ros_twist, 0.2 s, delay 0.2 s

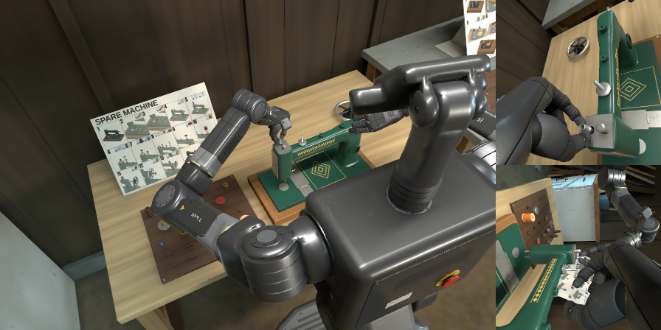R 400 -213 280, 66 32 -68, -27 94 19, 10, tips 15 29 124, 15 64 125, 6 43 75, -10 40 66, -22 39 59. L 481 0 257, 0 0 -100, -50 87 -1, 0, tips 15 -36 124, 16 -57 125, 7 -44 68, -10 -41 60, -21 -40 55. Base. Camera -245 318 1036, 64 -18 -75, -36 -93 -8

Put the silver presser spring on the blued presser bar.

right_twist: {linear: {x: 0.000, y: 0.000, z: 0.000}, angular: {x: 0.00, y: 0.00, z: 0.00}}
right_gripper: {position: 0.010}
right_thumb: {thumb_x: 0.000, thumb_y: 0.000, thumb_z: 0.000}
right_index: {index_x: 0.000, index_y: 0.000, index_z: 0.000}
right_middle: {middle_x: 0.000, middle_y: 0.000, middle_z: 0.000}
right_ring: {ring_x: 0.000, ring_y: 0.000, ring_z: 0.000}
right_little: {little_x: 0.000, little_y: 0.000, little_z: 0.000}
left_twist: {linear: {x: 0.001, y: 0.002, z: -0.003}, angular: {x: 0.00, y: 0.00, z: 0.00}}
left_gripper: {position: 0.000}
left_thumb: {thumb_x: 0.000, thumb_y: 0.000, thumb_z: 0.000}
left_index: {index_x: 0.000, index_y: 0.000, index_z: 0.000}
left_middle: {middle_x: 0.000, middle_y: 0.000, middle_z: 0.000}
left_ring: {ring_x: 0.000, ring_y: 0.000, ring_z: 0.000}
left_little: {little_x: 0.000, little_y: 0.000, little_z: 0.000}
cmd_vel: {linear: {x: 0.000, y: 0.000}, angular: {z: 0.00}}
